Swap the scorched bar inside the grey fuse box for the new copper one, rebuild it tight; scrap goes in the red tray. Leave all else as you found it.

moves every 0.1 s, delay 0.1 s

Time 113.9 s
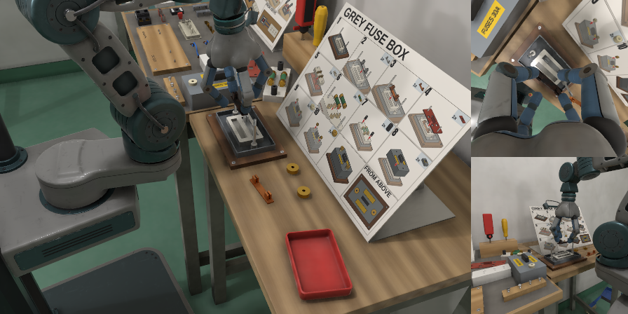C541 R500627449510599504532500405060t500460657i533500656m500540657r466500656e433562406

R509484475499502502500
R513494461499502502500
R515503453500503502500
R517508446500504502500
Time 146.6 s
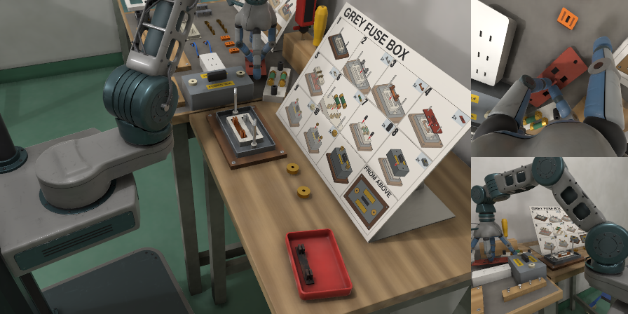C541 R511648532500600500600500502000t500492657i607500652m500510657r393500652e472571471

R500495500
Ri499500500r501500500
Ri503500498r497500498
hold
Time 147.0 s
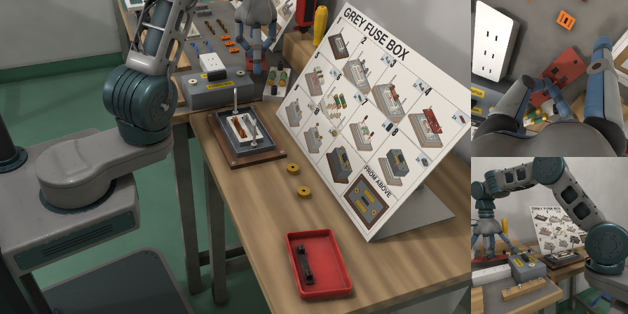C541 R511646532500600500600500502000t500492657i606500652m500510657r394500652e472571471

hold
R500492498
R499484495
R498478484500498500500
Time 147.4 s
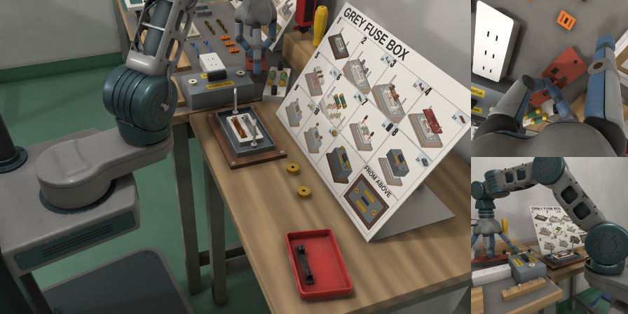C541 R511645532500600500600500502000t500492657i609500650m500510657r391500650e472570471

R496477471500497500500
R495479456500495500500
R493483447499494500500
R493486441499494501500
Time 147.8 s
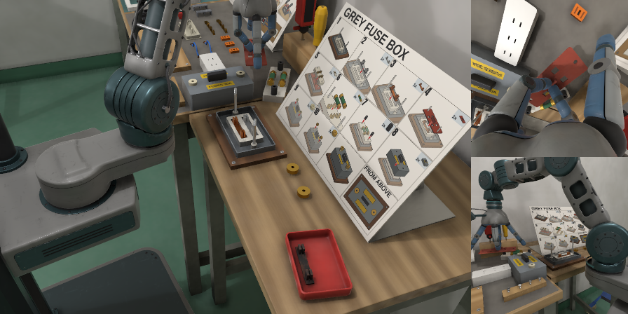C541 R510636520501600501600499507000t500492657i609500650m500510657r391500650e469564460

R494486439499494501500
R494486438499493501500
R494487438499493501500
R494487439499493501500
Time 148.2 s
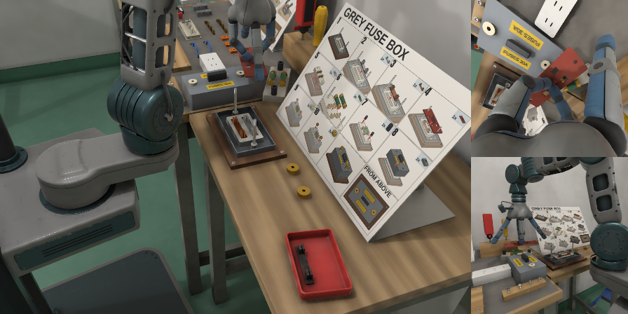C541 R507630492501600500598499517000t500492657i609500650m500510657r391500650e460557433

R494486439499493501500
R493486442499494501500
R493488446499495500500e481502460
R494492453499495500500
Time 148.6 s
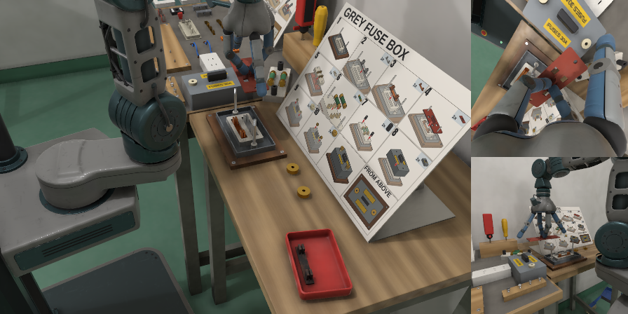C541 R504624467500600500596500526000t500492657i609500650m500510657r391500650e451557415

R496497460499496501500
R497507472499497501500
R498514481499498501500
R500515491
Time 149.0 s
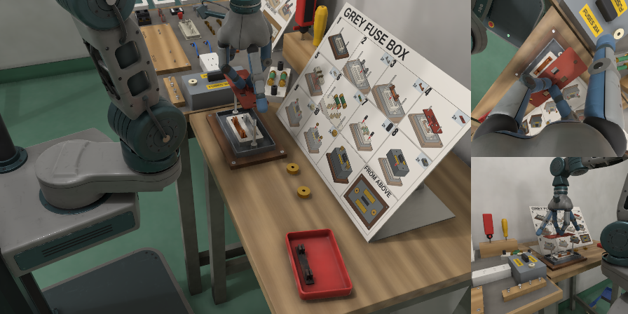C541 R502625452500600500595500532000t500492657i609500650m500510657r391500650e446558406

R500511497
R500506500
hold
hold
